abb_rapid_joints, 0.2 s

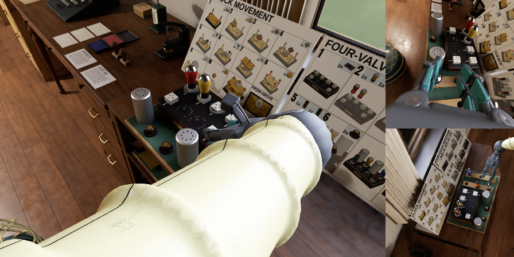R joints 134 47 23 91 -3 -51 85, 802 -324 182, 13 71 -69, 99 -17 1, 46. Torso joints 580. Camera 553 -599 596, 37 58 -73, 84 -54 -1
MoveAbsJ [133.8,47.5,23.0,91.3,-3.5,-50.6,85.5], vmax, fine, tool0;
g_MoveTo 45.5;
Set_torso [580.3];

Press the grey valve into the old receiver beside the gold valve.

MoveAbsJ [130.9,48.9,24.3,86.9,-6.4,-60.9,78.8], vmax, fine, tool0;
